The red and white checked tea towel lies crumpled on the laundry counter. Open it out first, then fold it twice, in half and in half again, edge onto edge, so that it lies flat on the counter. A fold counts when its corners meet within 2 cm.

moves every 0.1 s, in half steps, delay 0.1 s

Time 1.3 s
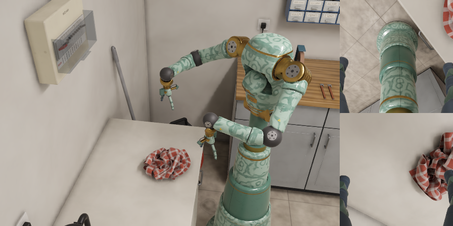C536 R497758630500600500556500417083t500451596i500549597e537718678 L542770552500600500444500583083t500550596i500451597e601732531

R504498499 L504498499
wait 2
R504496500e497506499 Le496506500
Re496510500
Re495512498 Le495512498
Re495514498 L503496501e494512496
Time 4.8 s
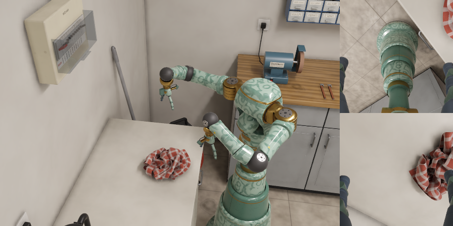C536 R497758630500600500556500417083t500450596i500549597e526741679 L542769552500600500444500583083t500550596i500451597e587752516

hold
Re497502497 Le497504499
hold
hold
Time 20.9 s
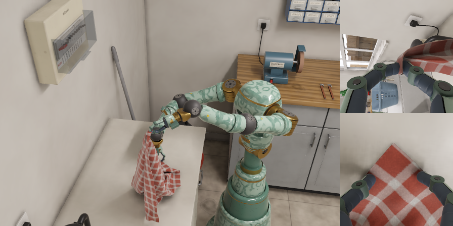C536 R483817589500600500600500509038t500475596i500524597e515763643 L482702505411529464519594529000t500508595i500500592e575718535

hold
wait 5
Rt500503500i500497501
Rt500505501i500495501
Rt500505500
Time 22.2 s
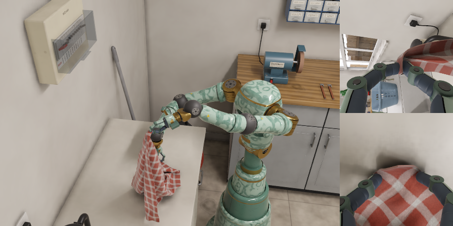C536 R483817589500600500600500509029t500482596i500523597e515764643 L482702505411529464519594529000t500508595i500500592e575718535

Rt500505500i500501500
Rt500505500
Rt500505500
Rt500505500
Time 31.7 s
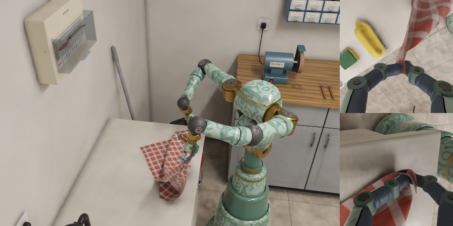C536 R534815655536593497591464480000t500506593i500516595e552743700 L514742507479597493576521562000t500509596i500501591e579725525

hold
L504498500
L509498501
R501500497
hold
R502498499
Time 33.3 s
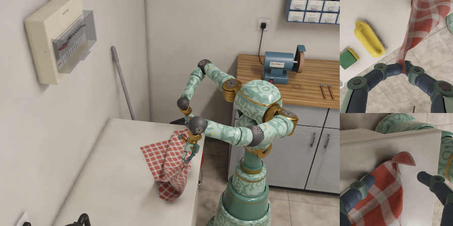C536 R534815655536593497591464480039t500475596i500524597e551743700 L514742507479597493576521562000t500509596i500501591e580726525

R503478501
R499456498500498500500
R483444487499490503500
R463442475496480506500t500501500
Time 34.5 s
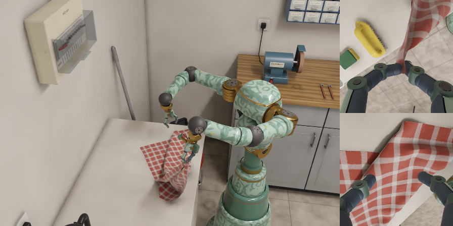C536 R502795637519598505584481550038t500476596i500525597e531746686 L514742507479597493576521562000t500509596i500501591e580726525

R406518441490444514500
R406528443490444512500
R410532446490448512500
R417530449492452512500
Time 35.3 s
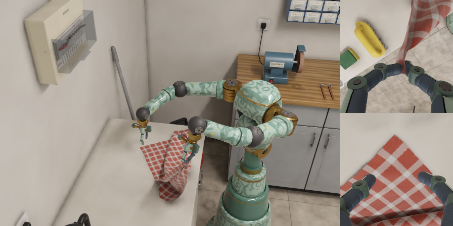C536 R466805615500600500531500595038t500476596i500525597e515751655 L514742507479597493576521562000t500509596i500501591e580726524

R504498500500500500500
hold
R504500500
R504516500
R505534502
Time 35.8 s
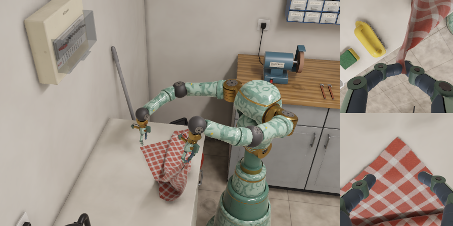C536 R466806615500600500531500595038t500476596i500525597e515751654 L514742507479597493576521562000t500509596i500501591e580726524

R507540502
R507536502
R504532500
R504526499
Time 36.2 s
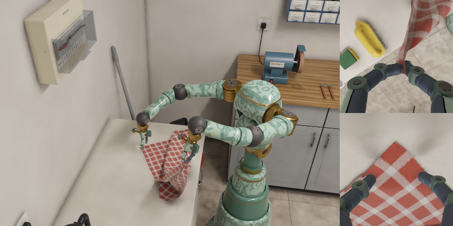C536 R466814616500600500531500595038t500476596i500525597e515755653 L514742507479597493576521562000t500509596i500501591e580726525

R504516500
Ri500499500
hold
hold
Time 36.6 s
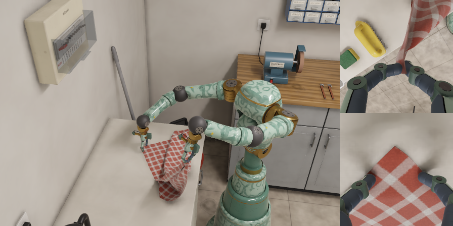C536 R466817615500600500531500595038t500475596i500525596e515756652 L514742507479597493576521562000t500509596i500501591e580726525

Ri500499501
Rt500505500i500495501
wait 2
Rt500505500
Rt500505500i500495500
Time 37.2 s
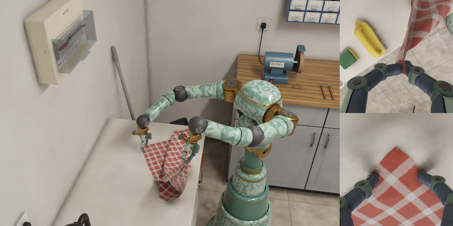C536 R466817616500600500531500595034t500479596i500524596e515756652 L514742507479597493576521562000t500509596i500501591e580726525

Ri500500501
Rt500505500
hold
R504504500t500504500
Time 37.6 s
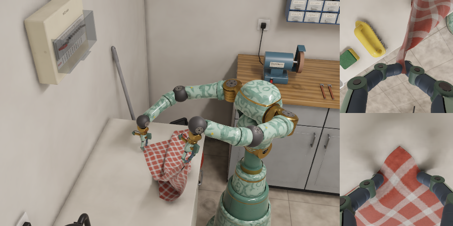C536 R466817615500600500531500595029t500484596i500524597e515756652 L514742507479597493576521562000t500509596i500501591e580726525

Rt500504500
Rt500504500
Rt500504500
Rt500504500
Rt500504500
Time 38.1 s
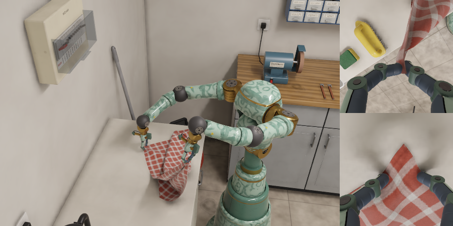C536 R466817615500600500531500595024t500488596i500524597e515756652 L514742507479597493576521562000t500509596i500501591e580726525

Rt500504500
Rt500504500
Rt500504500
Rt500504500
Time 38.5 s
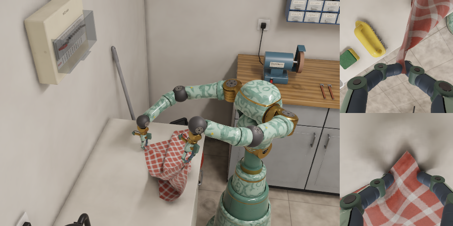C536 R466817615500600500531500595020t500493596i500524597e515756652 L514742507479597493576521562000t500509596i500501591e580726525

Rt500504500
Rt500504500
Rt500504500
Rt500504500
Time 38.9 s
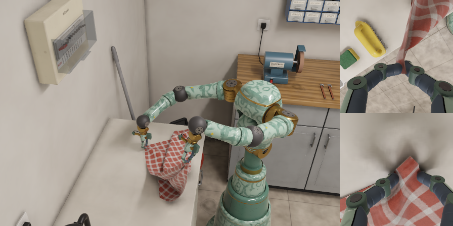C536 R466817615500600500531500595015t500498596i500524597e515756652 L514742507479597493576521562000t500509596i500501591e580726525

Ri500499500
Rt500512492i500476493
Rt500522479i500459476
Rt500526470i500456461
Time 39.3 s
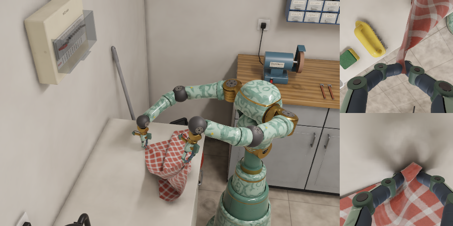C536 R466817615500600500531500595005t500504594i500520596e515757652 L514742507479597493576521562000t500509596i500501591e580726525

Rt500524472i500460463
Rt500523474i500460465
hold
hold
R508478504494496502500t500524473 L506488500499498503500
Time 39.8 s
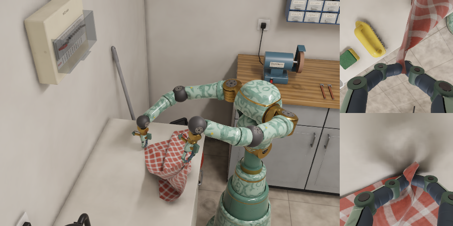C536 R466818615500600500531500595000t500507592i500515594e515757652 L514742507479597493576521562000t500509596i500501591e580726525

R514454508491494503500t500525472i500460464 L508474499498498507500
R517432513487492505500 L512464498499498509500
R521418516486492507500 L514460497499496509500
R523410521486492507500i500460463 L514460497498496507500
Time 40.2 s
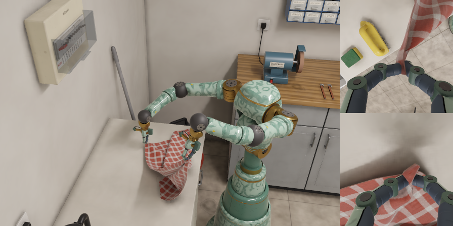C536 R468809617498600494527507596000t500507593i500516594e516753660 L515737506475597492574524562000t500509596i500501591e581724524

R524406525486494509500t500524471i500459462 L511462496496496508500
R528398530485494512500 L511464496496496508500
R532392535483494513500 L514464497496496508500
R533388537485496512500t500524472 L516464496498496505500
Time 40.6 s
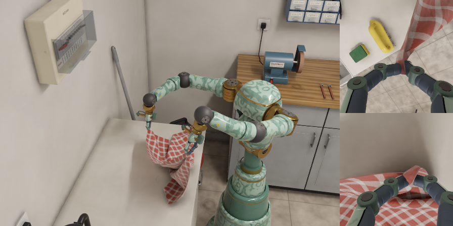C536 R472792621493598484522517596000t500507593i500515594e522746674 L516730506470595490571529564000t500509596i500501591e582720525

R535388536485496512500i500460463 L514464497498496505500
R535390536487496511500 L512464498498496507500
R537392536487496511500 L514464497498496507500
R543392535484496514500 L514464497496496506500
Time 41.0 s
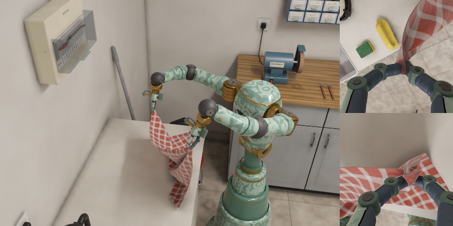C536 R479765630483594471516531594000t500508593i500515594e530742685 L518721505466593487567534566000t500509596i500501591e584716526

R547392536482496520500 L514464497496496506500
R549394535479498525500 L516462498496496508500
R553396534475498526500t500523473 L516462498497498510500
R557398532475498526500 L516464498496498508500
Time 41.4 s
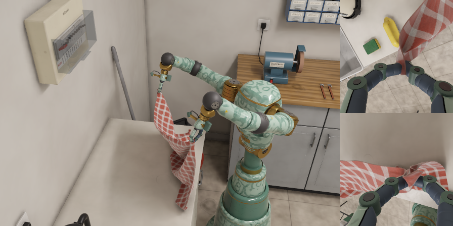C536 R488742638471586458508546589000t500509593i500515594e538740692 L520713504462591483564539567000t500509596i500501591e585712528

R557398532476498528500 L517462500495496508500
R557398532476498528500 L515462501495496508500
R557400534476498528500i500460462e503500503 L515462499496498508500
R555404533477498525500t500522474e493498498 L515464499496498508500
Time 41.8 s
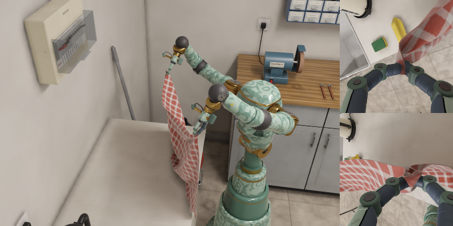C536 R499720645456569443496561579000t500509592i500515595e544741696 L522705504457588479560545567000t500509596i500501591e587708529

R551410528479498523500 L515468499496498508500
R542430521484498519500 L513476500498498507500
R528454513490498512500 L511484500500498504500i500530464
R515476507494500507500 L508490499
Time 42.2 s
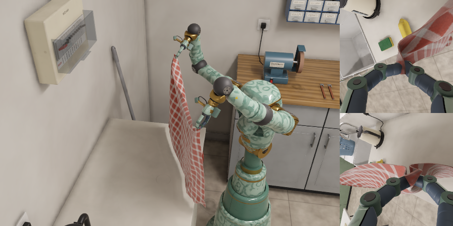C536 R509703651447553434484570569000t500510592i500515595e543739695 L524699504453585477557549566000t500509596i500501591e588704531

hold
hold
R504498499
hold
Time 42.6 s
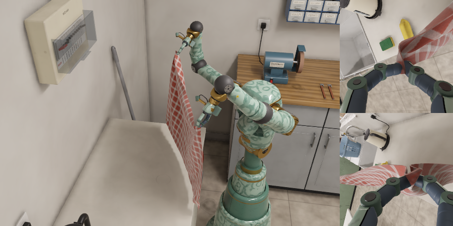C536 R511698652444548432481572566000t500510592i500515595e542738695 L525697504452585477556550567000t500509596i500501591e588703532

hold
hold
R506498500
hold
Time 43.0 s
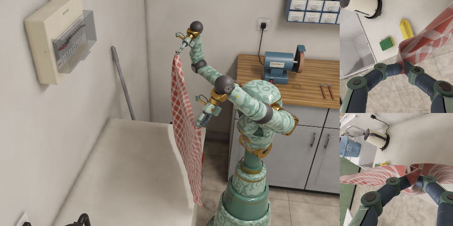C536 R511698652445548432481572566000t500510592i500515595e542738695 L525697504452585477556550567000t500509596i500501591e588703532

hold
R504498499
hold
hold
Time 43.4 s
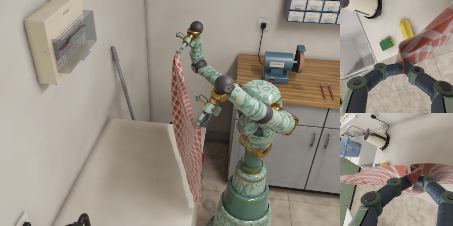C536 R511698652445548432481572566000t500510592i500516595e542738695 L525697504452585477556550567000t500509596i500501591e588703532

hold
hold
hold
hold
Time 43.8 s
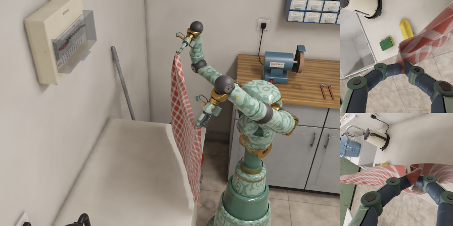C536 R511698652445548432481572566000t500510592i500515595e542738695 L525697504452585477556550567000t500509596i500501591e588703532

hold
hold
hold
hold
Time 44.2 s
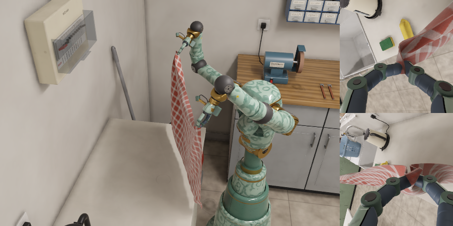C536 R511698652445548432481572566000t500510592i500515595e542738695 L525697504452585477556550567000t500509596i500501591e588703532

hold
hold
Ri500459461
hold
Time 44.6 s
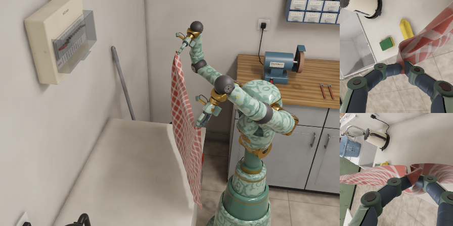C536 R511698652445548432481572566000t500510592i500516595e542738695 L525697504452585477556550567000t500509596i500501591e588703532

hold
hold
R484500502501508502500 L492504503495502504500
R379512508496544512500 L426520519478510527500
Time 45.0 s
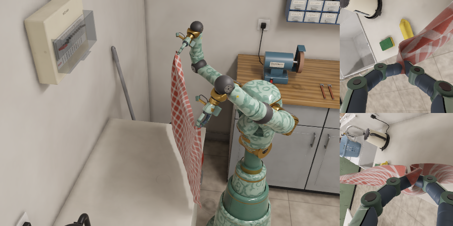C536 R511698652445548432481572566000t500510592i500515595e542738695 L525697504452585477556550567000t500509596i500501591e588703532

R267526515489582523500 L356536536461518551500e467560480
R218526523485592535500 L332540547457522563500e457564492
R219516525481584546500 L343534554460524566500
R273492515481564547500 L380508544466522564500
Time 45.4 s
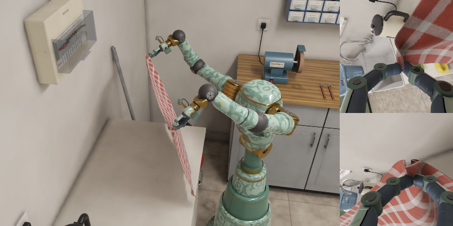C536 R469702656413534464503576565000t500510592i500515595e538738692 L498703510427559466542578546000t500509596i500500592e582714529

R335466503481546547500e424472402 L417478529471518560500
R407452509481532541500 L446462520473514555500
R507452531484520525500 L470458522477510542500
R584486550485512506500 L491482522485510523500
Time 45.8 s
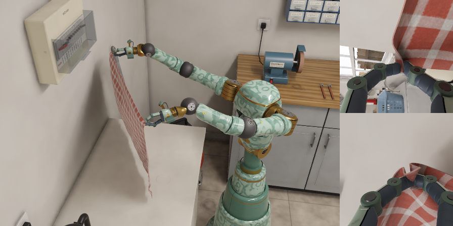C536 R430697659400500497498585552000t500511592i500516595e524733675 L476700517406514469507597522000t500508595i500500592e574722533

R618560548490510484500 L509550518495510493500
R622624532496508465500 L514612510503508469500e516542462
R602680511496510448500 L513670495509504454500e514558463
R575728496492512431500 L511716483512498446500e501574474
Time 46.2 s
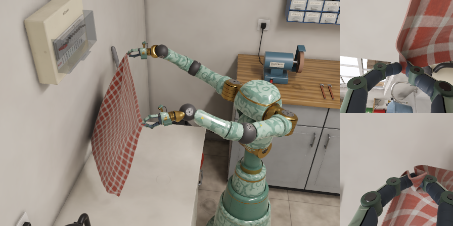C536 R451708668400508505510588546000t500510592i500516595e539740692 L475709522404513476510598516000t500508595i500500592e575728529

R566722478484514427500 L512722470514492446500e500574489
R573680467479514431500e516506509 L521698458516488450500e494562500
R599628462475512432500 L545652454516484450500e503542497
R629588461471512434500 L572604452519484446500
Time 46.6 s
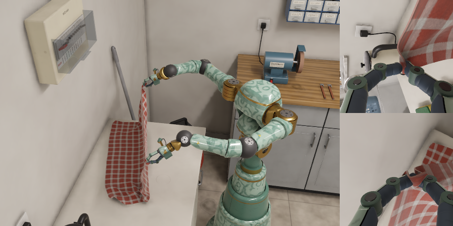C536 R467753664418556510556576534000t500510592i500515595e550743700 L478756515418551475545585527000t500509595i500500592e576743525

R640578470471516432500 L590576461522486443500
R633588479472520425500 L597572473524488442500
R605604483478522429500 L590584479523490447500
R575616483482524440500t500521473e490504497 L580600479523492451500
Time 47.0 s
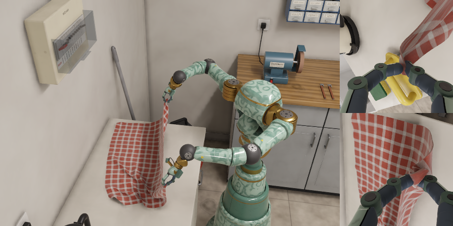C536 R495774658458591502590542511000t500510592i500516595e557743702 L495777507449583478571555544000t500509596i500501591e580747521

R562618484486520450500e483506494 L573610477520492456500i500529465
R564610483489514457500e480506492 L571612478517492464500
R575596483491510465500t500522473 L574600481514494469500
R584582484490504472500 L577584482514494469500
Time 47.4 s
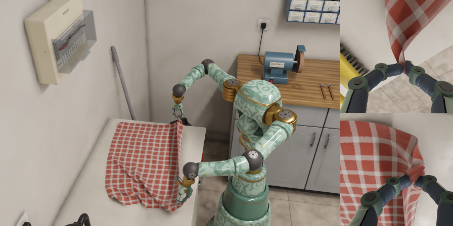C536 R511800654496600494600504495000t500509593i500515595e555744702 L512800503480598490581522555000t500510596i500501591e583755520

R581564487490500478500 L567562486512496474500
R571544491491500482500 L552542491508498482500
R547524493493500488500 L534524494505500490500i500529466
R521508499
